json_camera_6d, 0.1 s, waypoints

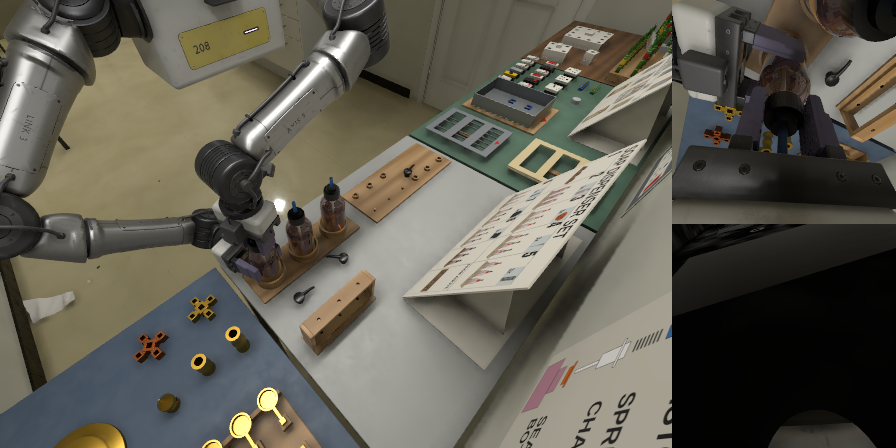R -147 77 636, 85 38 -36, 53 -68 51, 56. L -149 32 582, 4 63 78, 90 32 -30, 35. Base. Camera 608, -3 -63 -78
{"right": {"position": [-0.147, 0.077, 0.636], "rotation": [0.047, 0.627, 0.778, 0.525, -0.678, 0.515], "gripper": 0.056}, "left": {"position": [-0.149, 0.032, 0.582], "rotation": [0.431, -0.714, 0.552, 0.902, 0.315, -0.297], "gripper": 0.035}, "base": [0.000, 0.000, 0.000]}

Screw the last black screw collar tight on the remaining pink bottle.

{"right": {"position": [-0.146, 0.077, 0.636], "rotation": [0.038, 0.626, 0.779, 0.522, -0.677, 0.519], "gripper": 0.047}, "left": {"position": [-0.150, 0.032, 0.581], "rotation": [0.974, -0.198, 0.115, 0.225, 0.752, -0.619], "gripper": 0.001}, "base": [0.000, 0.000, 0.000]}
